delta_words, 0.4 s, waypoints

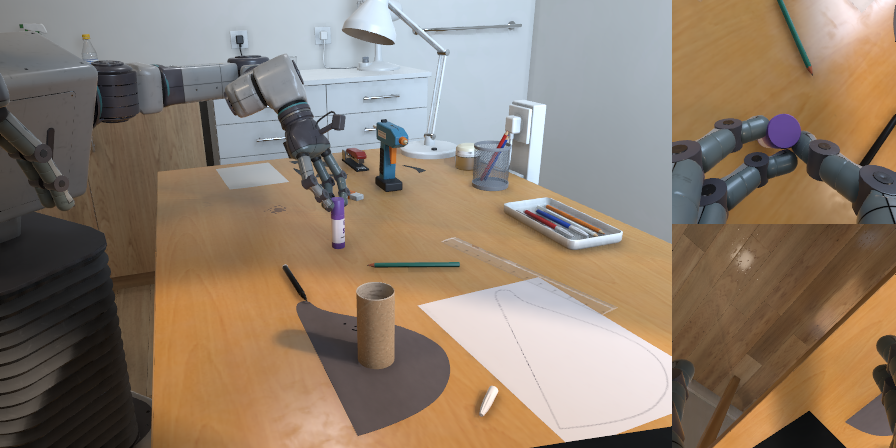R -314 157 446, 0 100 0, 47 0 88, 126, tips 0 -75 146, 12 74 147, -12 74 147. L -18 307 904, 36 84 -41, -47 -22 -85, 4, tips 0 14 145, 12 -18 146, -12 2 140. Camera 390, -1 36 93, 100 3 0

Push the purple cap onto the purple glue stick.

R right 1 tipaway 0 L down 1 tipright 1 open 4t500503500i500499500m500498500
